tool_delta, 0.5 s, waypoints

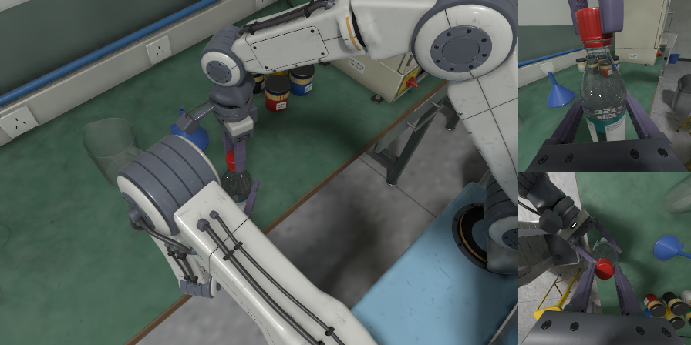R -37 604 441, 0 100 0, -49 0 87, 34. L -33 716 458, 23 22 95, 97 0 -24, 65. Camera 845, 1 83 56, 100 -2 0

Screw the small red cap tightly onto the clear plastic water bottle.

R500500501500500504523 L499499499502500499510
